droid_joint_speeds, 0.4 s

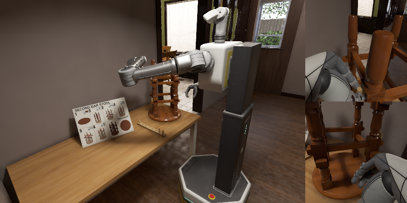R joints 13 83 -72 123 -28 -13 126, 390 -260 791, -9 50 -86, 99 17 0, 44, tips 14 21 134, 25 81 136, 6 81 135, -12 81 131. L joints 61 54 -55 108 99 -49 25, 605 51 1009, -40 -43 -81, -72 69 -2, 0, tips 17 -39 134, 17 -62 135, 7 -48 68, -11 -46 60. Torso joints 726. Base. Camera -406 1129 1411, 63 -68 -39, -75 -67 -4

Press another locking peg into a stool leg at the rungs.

[0.01, 0.00, -0.01, 0.00, 0.00, 0.00, 0.00, 0.58, 0.000, 0.000, 0.000, 0.000, 0.000, 0.000, 0.000, 0.000, 0.000, 0.000, 0.000, 0.000, -0.03, -0.02, -0.01, -0.02, -0.02, 0.02, -0.02, 1.00, 0.000, 0.000, 0.000, 0.000, 0.000, 0.000, 0.000, 0.000, 0.000, 0.000, 0.000, 0.000, 0.000, 0.000, 0.000, 0.000]
